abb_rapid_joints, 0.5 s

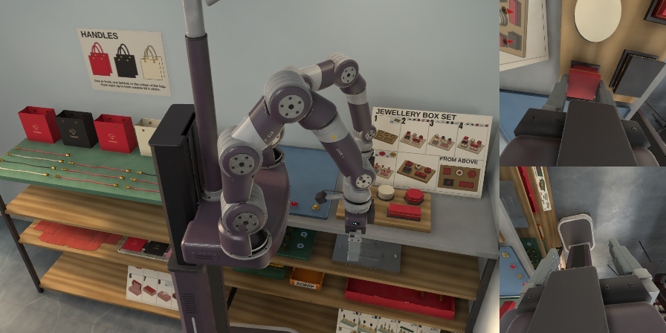R joints -15 1 29 120 0 31 15, 330 -117 251, 0 0 -100, 0 -100 0, 94. L joints 33 42 32 89 -1 17 -41, 381 398 65, 0 0 -100, -15 -99 0, 51. Torso joints 785. Base. Camera 246 -1033 1122, -15 81 -57, 99 15 -6
T_ROB_R: MoveAbsJ [-14.7,0.5,28.6,120.0,-0.1,30.9,14.8], vmax, fine, tool0;
T_ROB_R: g_MoveTo 94.0;
T_ROB_L: MoveAbsJ [33.0,42.1,31.7,88.9,-0.6,17.4,-41.3], vmax, fine, tool0;
T_ROB_L: g_MoveTo 50.8;
Set_torso [785.4];
Set_base [0.0,0.0,0.0];

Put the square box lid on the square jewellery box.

T_ROB_L: MoveAbsJ [32.9,43.0,31.9,88.3,-0.6,17.0,-40.7], vmax, fine, tool0;
T_ROB_L: g_MoveTo 45.1;
